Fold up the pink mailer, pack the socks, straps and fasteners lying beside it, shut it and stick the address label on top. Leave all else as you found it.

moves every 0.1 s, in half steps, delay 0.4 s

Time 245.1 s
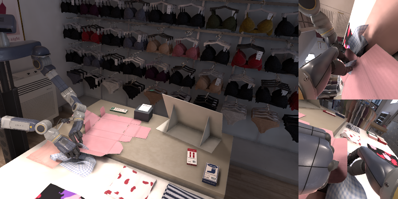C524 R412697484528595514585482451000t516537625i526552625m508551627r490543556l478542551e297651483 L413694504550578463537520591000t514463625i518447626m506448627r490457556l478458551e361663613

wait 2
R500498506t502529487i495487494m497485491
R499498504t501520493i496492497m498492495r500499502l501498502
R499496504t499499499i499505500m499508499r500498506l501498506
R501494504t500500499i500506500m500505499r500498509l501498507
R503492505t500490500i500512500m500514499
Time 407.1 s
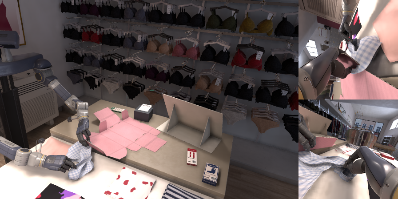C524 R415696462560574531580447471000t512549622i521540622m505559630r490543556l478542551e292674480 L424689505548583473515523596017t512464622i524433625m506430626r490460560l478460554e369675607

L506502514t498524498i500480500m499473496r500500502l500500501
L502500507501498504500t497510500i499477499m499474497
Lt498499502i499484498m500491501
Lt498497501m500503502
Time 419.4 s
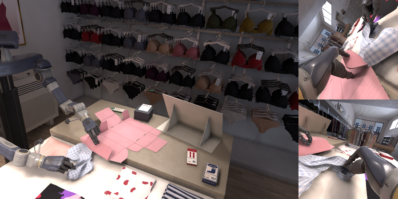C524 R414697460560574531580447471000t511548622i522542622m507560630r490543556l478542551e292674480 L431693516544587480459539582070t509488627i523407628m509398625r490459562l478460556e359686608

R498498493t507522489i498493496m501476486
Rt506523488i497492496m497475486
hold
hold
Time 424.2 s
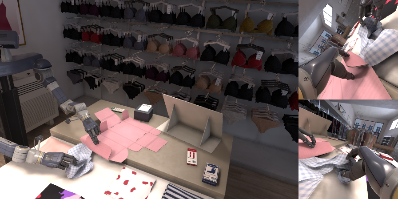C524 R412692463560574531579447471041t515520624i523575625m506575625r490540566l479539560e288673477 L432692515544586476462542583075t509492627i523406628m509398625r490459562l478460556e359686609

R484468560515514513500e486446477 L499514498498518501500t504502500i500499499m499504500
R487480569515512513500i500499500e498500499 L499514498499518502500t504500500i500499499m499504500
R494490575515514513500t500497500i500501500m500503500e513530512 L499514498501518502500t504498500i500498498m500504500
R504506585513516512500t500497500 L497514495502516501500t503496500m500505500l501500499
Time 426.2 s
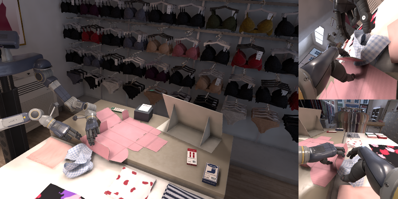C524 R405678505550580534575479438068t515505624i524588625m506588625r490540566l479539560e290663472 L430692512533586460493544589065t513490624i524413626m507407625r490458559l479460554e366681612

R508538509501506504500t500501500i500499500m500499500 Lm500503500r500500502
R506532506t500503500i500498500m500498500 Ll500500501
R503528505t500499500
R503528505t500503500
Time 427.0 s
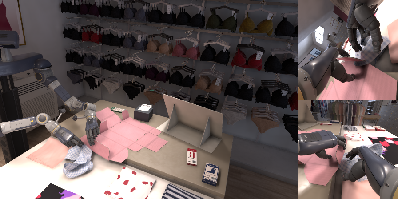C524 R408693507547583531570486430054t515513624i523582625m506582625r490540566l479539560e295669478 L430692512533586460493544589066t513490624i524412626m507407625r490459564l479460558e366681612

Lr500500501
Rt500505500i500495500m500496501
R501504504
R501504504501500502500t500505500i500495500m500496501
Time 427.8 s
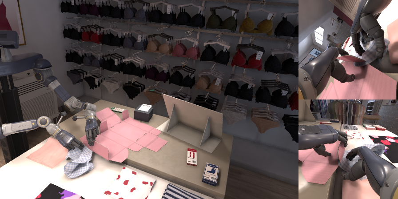C524 R408697508548583530570485430048t515516624i524579626m506579625r490540566l479539560e294671479 L430692512533586460494544589068t512491624i524412626m508404625r490459565l479461559e366681612

Rt500503500i500494499m500495500
Rt500504500i500499499
Ri500499500m500495500
Rt500504500m500500501
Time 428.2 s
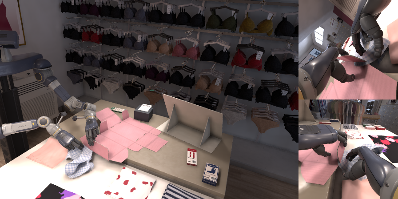C524 R408697507548583530570486430041t515520624i524577626m506576625r490540566l479539560e295671479 L430692511533586460494544590068t512491624i524412626m508404625r490459565l479460559e366681612

Ri499500500
Rt500504500i500499500
Rt500503500i500499500m500499500
Rt499503500i500499500m500499500
Rt499503500
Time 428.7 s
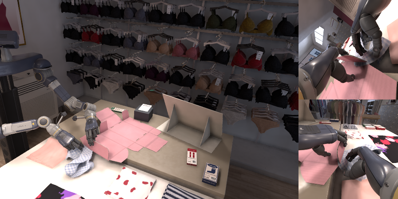C524 R408697507547583530570486430036t515525624i524576626m506574625r490540566l479539560e295671479 L430692511533586460494544590068t512491624i524412626m508404625r490459565l479460559e366681612

Rt500503500m500499500
Rt500503500m500499500
Rt500503500m501500500
Rt500503500
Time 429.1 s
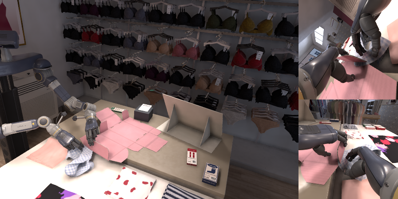C524 R408697507547583530570486430032t515529624i524577626m506575625r490540566l479539560e295671479 L430692512533586460494544589068t512491624i524412626m508404625r490459565l479460559e366681612

Rt500503500
Rt500503500i500499500
Rt500503500
Rt500503500m500500501
Rt500503500
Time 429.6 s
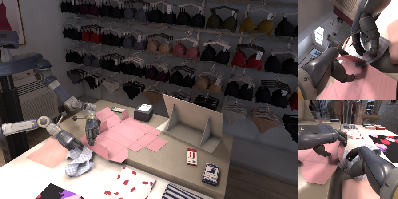C524 R408697507547583530570486430029t515533624i524578626m506576625r490540566l479539560e295671479 L430692512533586460494544589068t512491624i524412626m508404625r490459565l479460559e366681612

Rt500503500
Rt500503500
Rt500503500
Rt500503500
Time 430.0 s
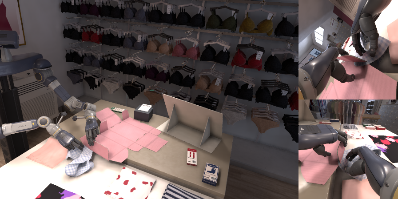C524 R408697507547583530570486430025t515537624i524578626m507576625r490540566l479539560e295671479 L430692512533586460494544589068t512491624i524412626m508404625r490459565l479460559e366681612

Rt500505500
Rt500505500
hold
Rt500504500
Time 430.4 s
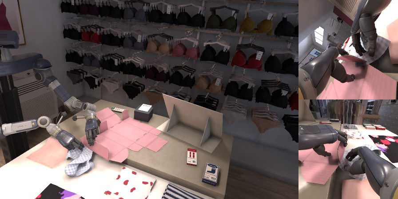C524 R408697507547583530570486430022t515540624i524578626m506576625r490540566l479539560e295671479 L430692512533586460494544589068t512491624i524412626m508404625r490459565l479460559e366681612

Rt501507497i499495499m500495499
Rt502520492i499487498m500488497r500500498l500500498
Rt503529485i498481496m499483495r500500497
Rt503527486l500500497
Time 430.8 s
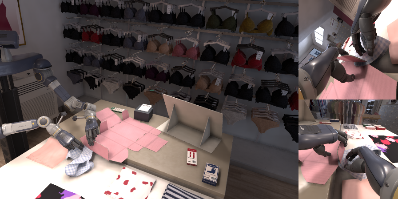C524 R408697508547583530570486430019t515544625i524579626m506577625r490540566l479539560e295671479 L430692512533586460494544589068t512491624i524412626m508404625r490459565l479460559e366681612

R499502510m500484496r500500497
R495498511r500500497l501500497
R492494512r500500497e500494494
R492492512r500500497l500501498e502492494
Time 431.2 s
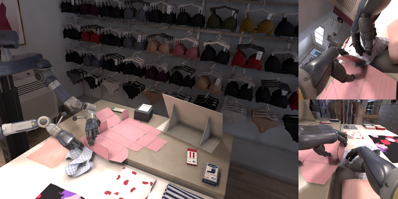C524 R408697507547583530570486430010t516550623i524575625m506575625r490540564l479539558e295671479 L430692512533586460494544589068t512491624i524412626m508404625r490459565l479460559e366681612

R493492510r500500497l500500498
R493490508r499501498l500500498
R493486510r499501498l500501498
R492484512
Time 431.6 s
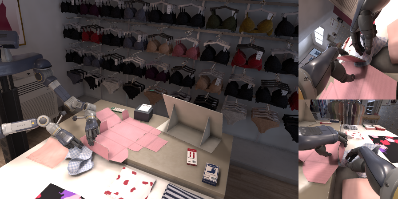C524 R408696508548583530570485430007t515552623i525574625m506574625r491540561l479539555e294671479 L430692512533586460493544589068t512491624i524412626m508404625r490459565l479460559e366681612

R493486510t503520489r500501499
Rr500502499l500501499
hold
hold
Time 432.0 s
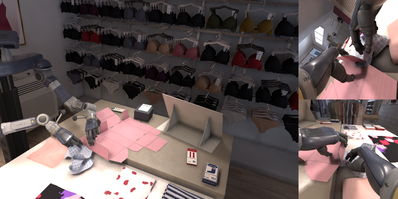C524 R406694509547583530570486430003t515554622i524573625m506571625r490540558l479540552e294670478 L430692512533586460493544590068t513491624i524412626m508405625r490459565l479460559e366681612

Rr500501499
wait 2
R495492509498500501500 L503516503
R490492514495500503500 L503518503
R488494519495498503500
R490498518494498505500t501513493m500487495
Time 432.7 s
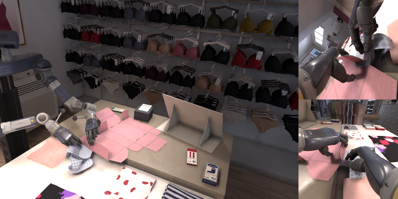C524 R406693510547583531570487430000t516557621i524571625m506570625r490543556l478542551e294670478 L430692512533586460493544590068t513491624i524412626m508405625r490459565l479460559e366681612

R491498516494500505500
R489498515494500505500t501512493
R488498519494498505500t501513493i498490498m500484495
R487496521494498506500e509486497
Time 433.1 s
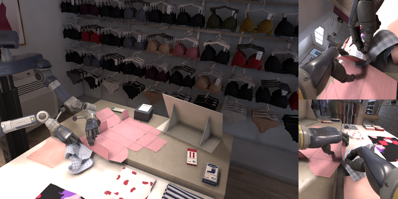C524 R404693512545585528570486430000t517562618i523566624m506572625r490543556l478542551e295670478 L430692512533586460493544590068t513491624i524412626m508405625r490459565l479460559e366681612

R487496523494498506500
R489496524494496505500i498488497
R489498524494496505500
R489498522494498505500
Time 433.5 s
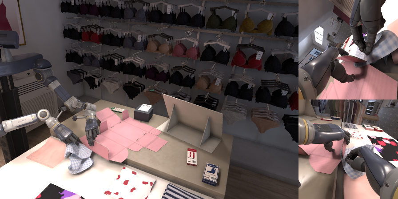C524 R402694514541588524571486431000t518564618i524569625m504572625r490543556l478542551e296669479 L430692511533586460493544590068t513491624i524412626m508405625r490459565l479460559e366681612

R492498520
hold
hold
hold
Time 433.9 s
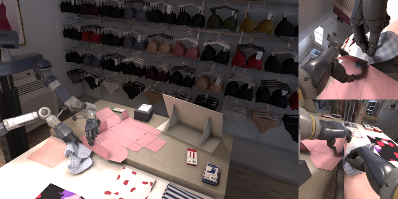C524 R400694516537591520572486432000t518566617i524569625m504571625r490543556l478542551e298667479 L430692512533586461493544590068t513492624i524412626m508406625r490459565l479460559e366681612

L505520504
R499494510
R505494506
R508492500
R511492497m502486495
R509494497 L502516501502506501500
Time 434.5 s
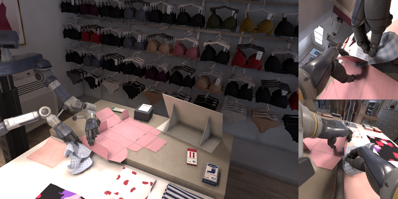C524 R399694516537591520572486432000t518566617i524569625m504570625r490543556l478542551e299667479 L429692512533586461493543590068t513492624i524412626m508406625r490459565l479460559e366681612

L497508495512516502500
Ri498487497 L495492490516522501500
L493470488517520499500
L497446491511512499500
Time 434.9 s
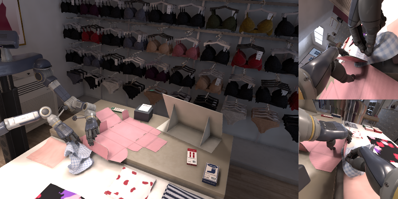C524 R401693515536591520572486432000t518566617i524569625m504569625r490543556l478542551e300666479 L429692512533586461494543590068t513492624i524412626m508406625r490459565l479460559e366681612

Rm501487494 L501432496506502500500t500509500i500491499m499496500
L510440503501490496500t500503500i500497499m498502500
L519460514496476493500i500499500
L523488520494468492500t500495500i500506500m499500500
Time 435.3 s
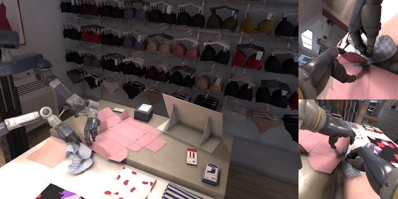C524 R402693515536591520572486432000t518565618i524568625m504569625r490543556l478542551e300666479 L429689509527591468507531595070t515495624i524412626m507407625r490459565l479460559e371673608

L523508522492464491500t500495500i500506500
Rt500511493 L518524518492470491500i500501500m499503500e485532521
L506538508491484495500t501488500i499504500m499508500r500500499l500500499
L501548502492492498500t501486500i499505500m499510500r500500497l501500497
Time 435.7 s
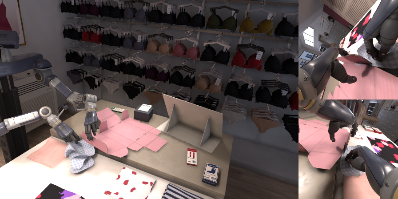C524 R402693515537591520572486432000t518565618i525568625m504568625r490543556l478542551e300666479 L430680510531591471500530595078t515499624i524408625m507404625r490459565l479460559e373668607

L501552498492494498500t501486500i499506501m499510500
L497542497492498498500t500493500m499507500l501500499
L494528498492502498500t500504500i500498500m499504500r500500501l500500501
L494516500494506500500t499515500i501493499m499500500r500500502l500500502
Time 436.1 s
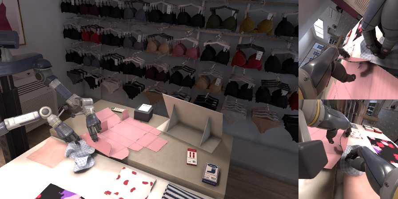C524 R402693515537591520572486432000t518565618i525568625m504567625r490543556l478542551e300666479 L434686513541587473483536592064t515489624i523414625m507406625r490459565l478460559e370675611

L496512501498510501500t499516500i501492499m500499500
L498510499502514501500t500516500m500501500r500500502l500500502
L498510499504516501500t501521499i500494500m500498500
L498510499506516502500t501521499i500496500m500500501
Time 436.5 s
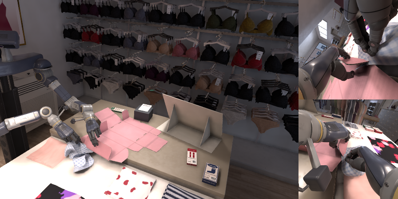C524 R402693515536591520572486432000t518565618i525568625m504567624r490543556l478542551e300666479 L434693511543584468483542589054t515482624i523417626m506410625r490460563l479460557e366680612

L496512499508514502500t502525498i500495500m500497501
L496514499508512502500t503525497i500496500
L496516501508512502500t504527495i500496500m499497500
L498520501510510503500t506527494i500496500m499496500
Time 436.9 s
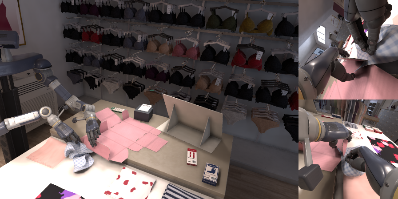C524 R401693515537591520572486432000t518565618i525568625m504567624r490543556l478542551e300666479 L433693510540584464493542590067t514489625i524408625m507406625r490460566l479461559e368679612

L498520501510508503500t507525494
L498520501510508501500t509523493i500497500m499496500
L498520501508508502500t510519493
L497518503506506502500t510513495m500499499
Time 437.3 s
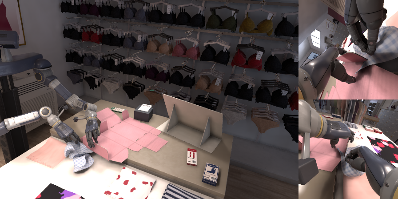C524 R401693515537591520572486432000t518565618i525568625m504567624r490543556l478542551e300666479 L432692508536586465501537593085t511501625i524402625m507401626r490460566l479461560e370675610

Lt511506498m501501500
L496514505t511500501
Lt505490504i500504501m500502500
Lt503481507i499507502m500505501r500500498l500500498
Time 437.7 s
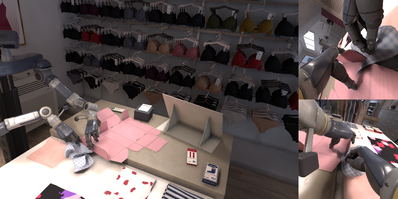C524 R402693515537591520572486432000t518565618i525568625m504567624r490543556l478542551e300666479 L432693507535589469507530595096t511520619i524398625m506397626r490460566l479461560e372671608

Lt502475507i499510502m500507500r500500497
Ll501500497
Lt504482505m500503500r500500497
Lt505487504i500504500m500504500r500500497l501499498
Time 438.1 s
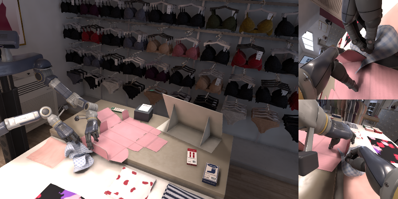C524 R402693515537591520572486432000t518565618i525568625m504567624r490543556l478542551e300666479 L432693508535589471507529596096t513521619i524399625m506399625r490460566l479461559e372670607

Lt506494502i500501499m500501500l500500498
R494498498 L496512499497502503500t506496502i501499499r500500497l500500498
R488498498 Lt506498501i501497499m500499500r499499498l500500498
R485498495 Lr499499500l500499500
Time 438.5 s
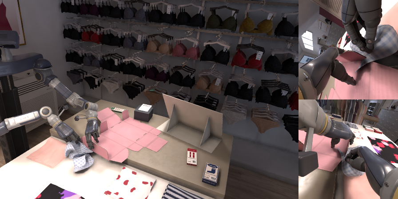C524 R402693515537591520572486432000t518565618i525568625m504567624r490543556l478542551e300666479 L432694508535589471506528596086t509506624i523407627m506405626r490460562l479460556e372670608

R483498495 Lt507498501r500499502l500500501
R483496495e488496490 Lr500500503l500500502
R482494497 Ll500501502
R480492498m501489496 Lt506497501m499500500r500501502l500501502
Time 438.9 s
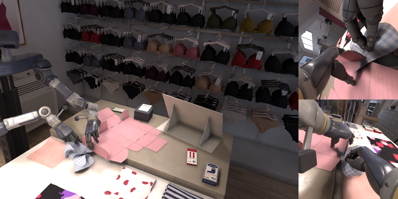C524 R400693515537591520572486432000t519565618i525568625m504566624r490543556l478542551e299666478 L432694508535589471507528596087t508507624i524407626m507404626r490459559l479460554e372670607

R477488499 Lt505497501r500500502
R480486498 Li500499500r500500502l501500502
R480484496i497487496 Lt503497501
R480482496m501489495 Lr500500501
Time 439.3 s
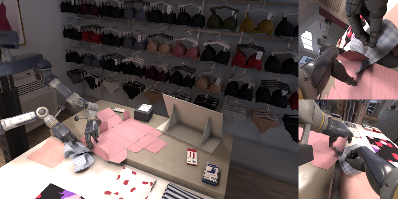C524 R397693513536591520572486433000t519565618i525568625m504566624r490543556l478542551e296666477 L431693508534589471507528596089t511509624i524406626m507403625r490459562l478460556e372670607

R482482499
R486486498
hold
Lr500500501
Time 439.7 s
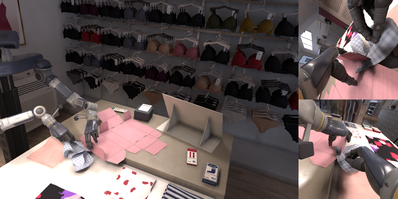C524 R394691513536591521573486433000t519565617i525568625m504566625r490543556l478542551e294666476 L431693508534590472506528596090t513509624i524405626m507402625r490459564l479461558e372670607

hold
Lt502497501
R499496498
R505498497
R507500496
R507502496 L501514504
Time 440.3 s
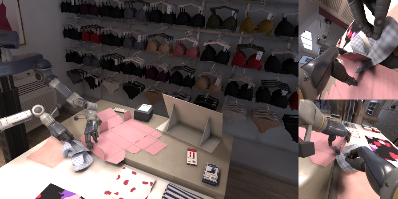C524 R392690513536591521573486433000t519566617i525569625m504565625r490543556l478542551e293666475 L431693508534590472506528596091t513509624i524405626m507402625r490459565l479461558e372670607

L496504505496510501500i500499500m499500500l500500501
L490490505498520501500i500496500m500499500
L488470505498518499500i500495500m500498500r500500501
R499498502 L486450504498510499500i500499500m500501500
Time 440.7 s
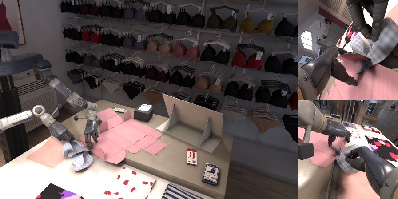C524 R393691513536591521573486433000t519565617i525568625m504565625r490543556l478542551e293666475 L431693508534590472507528596090t513509624i524405626m507402625r490459565l479461558e372670607

L489438507498500499500t500498500i499500500m500501500e515478507
L497434511498492501500t500497500i500502500m500499500
L506452521496482501500t500496500i500504500m500499500
L513474527496474501500t500493500i500507500
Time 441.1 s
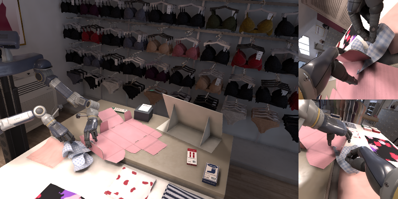C524 R395691513536591520572486432000t519565617i525568625m504565625r490543556l478542551e294667476 L430690508531590469516527595092t515507624i524400626m507400625r490459566l479461559e373669607

L516490530496470501500t500489500i500511500m499500500
L515496526496472501500t500489500i500510500
R498498501 L509498517496482499500t500498500i500499500m499504500r500500499
Lt500490501i499502501m500509501r500500497l500500498
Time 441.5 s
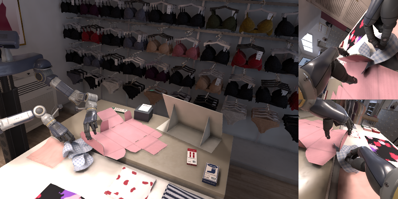C524 R394691513537591520572486432000t519565617i525568625m504565625r490543556l478542551e294666476 L430679511533589469510529595088t515503625i524404626m507399625r490459566l479461559e376666610

Lt501480499i499508500m500514500
L499502502t501476498i499511500m500515500r500500497l501500497
L499516502498498499500t501480496i499515498m499518498r500500497
L499534502496498501500t499515500i501497499m500508499r500500502l500500502
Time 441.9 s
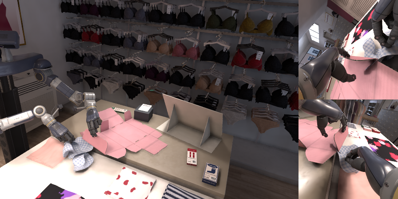C524 R394691513537591520572486432000t519565617i525568625m504565625r490543556l478542551e294666476 L433678516538588473492532594073t515493625i524411626m506399625r490459566l479461559e375669614

L499544502494498500500m500501500r500501503l500500502
L498548501494498498500i501491500m500497501
L496548499496498499500i500496500m500497501r500500502l500500501
L497546497498498501500m501497501
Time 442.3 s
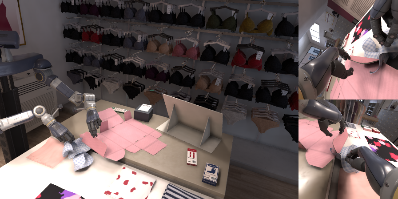C524 R394691513537591520572486432000t519566617i525568625m504565625r490543556l478542551e294666476 L433680516539588473491533594033t516468623i523423625m506418625r490459562l479461556e374671614

L497536497l500500501
Li499504501
L496510499i499507501m502498500
Li498509501m502498500
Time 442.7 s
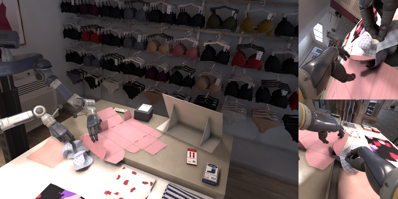C524 R394691513536591520572486432000t519566617i525568625m504564625r490543556l478542551e294666476 L433689516540586469490538592061t515490624i525411625m505417625r490460566l479461559e370676616

Li498510500
Li498511500m503498500
Li498512500
Li498512500m503497500
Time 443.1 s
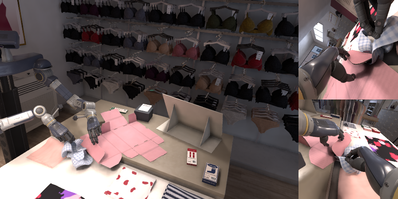C524 R394691513537591520572486432000t519565617i525568625m504564624r490543556l478542551e294666476 L434692515540586469489538592063t515491624i525409625m505416625r490460566l479461559e369678616

R499500502 Li498513500m503496500
R499502502 Li498514500
Li498515500m503495500
Li498516500
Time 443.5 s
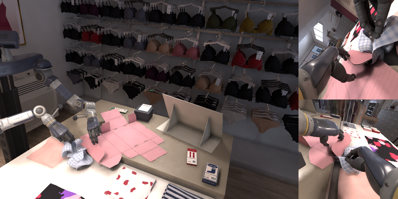C524 R394691513537591520572486432000t519565617i525568625m504564624r490543556l478542551e294666476 L434692515540586469489538592062t515491624i524411625m506418625r490460566l479461559e369678616

Li497516500m502494501
Li497517500m502493501
hold
Li497518499m503491500
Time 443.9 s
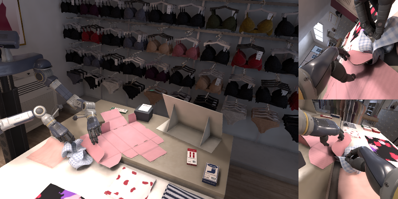C524 R394691513537591520572486432000t519565617i525568625m504564624r490543556l478542551e294667476 L433692515539586469489538592061t515491624i525412625m506418625r490460566l479461559e369678616

hold
Li497519499m503490500
Lm503489500
L501502504501494502500t500499500i498512499m501494500
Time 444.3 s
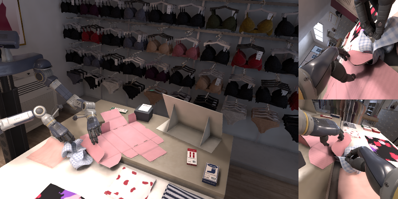C524 R394691513537591520572486432000t519565617i525568625m504564624r490543556l478542551e294667476 L433692515539586469489538592060t515491624i525412626m506419625r490460566l479461559e369678616

L510500509503484511500i498513499m501493500
L519500514503474518500t500496500i498504500m501500500r500500499
L522500517502470520500t500499500i498507500m500496500r499500500
L518498516500472521500t500502500i498506500m500493500e509484490
